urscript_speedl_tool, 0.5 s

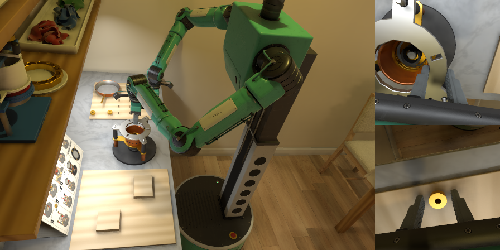R -63 991 1317, 0 100 0, 15 0 -99, 44. L -125 871 1014, -1 100 0, -6 0 100, 28. Base. Camera 1015, 9 65 76, 99 -14 0

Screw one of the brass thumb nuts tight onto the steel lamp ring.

speedl(in_tool([0.000, 0.000, 0.000, 0.00, 0.00, 0.00]), a=5) # right
rq_move(152) # right
speedl(in_tool([-0.001, 0.000, -0.003, -0.01, 0.00, 0.00]), a=5) # left
rq_move(158) # left
set_base([0.000, 0.000, 0.000])
